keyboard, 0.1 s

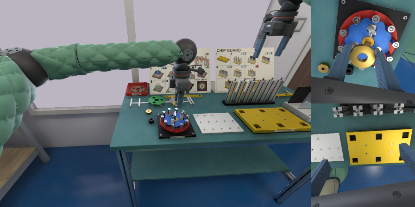R 493 126 595, 0 100 0, 97 0 23, 110. L 98 302 476, 0 100 1, 6 1 -100, 39. Base. Camera 425, 0 54 84, 100 0 0

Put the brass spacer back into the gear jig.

L> a1 f5 s2 x12
